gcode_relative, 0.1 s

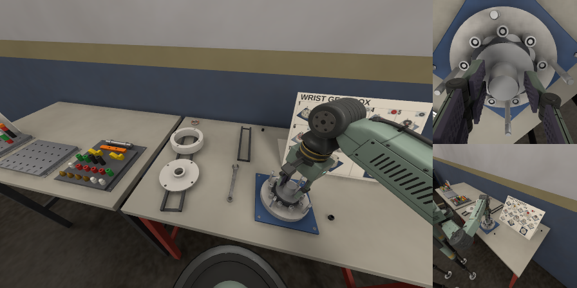R 527 -158 89, 0 0 -100, -77 -63 0, 43. Base. Head 12 42. Camera 238 17 487, 73 15 -67, 21 -98 0

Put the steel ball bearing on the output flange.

G91 G1 X0.5 Y0.0 Z3.5
